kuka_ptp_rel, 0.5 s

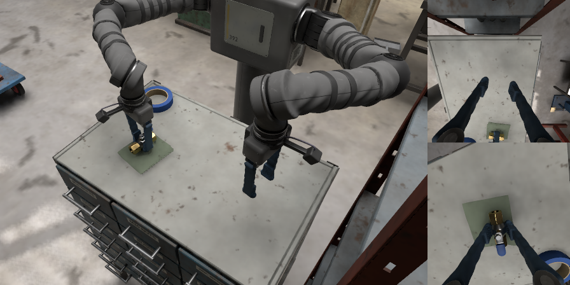R joints 95 19 -89 78 -124 113 32, 593 -64 27, 1 0 -100, -18 -98 0, 31. L joints 109 42 -94 72 -126 130 64, 611 324 155, 0 -1 -100, 98 -17 0, 50. Camera 1036 476 778, -56 -36 -75, -55 83 1

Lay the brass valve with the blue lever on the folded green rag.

R: GRIP(56.3)
